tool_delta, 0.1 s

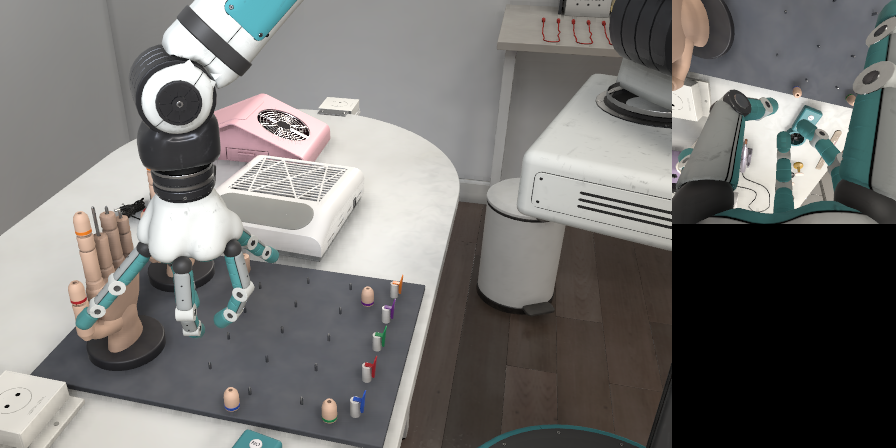R -151 458 609, 0 100 0, 57 0 -82, 33, tips 0 -24 147, 111 -36 131, 14 19 146, -15 20 147, -113 -37 129. Camera 598, 0 50 87, 100 1 0

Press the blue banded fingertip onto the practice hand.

R509518538500500515501t500500499i502499498m500500500r500500499l500500500
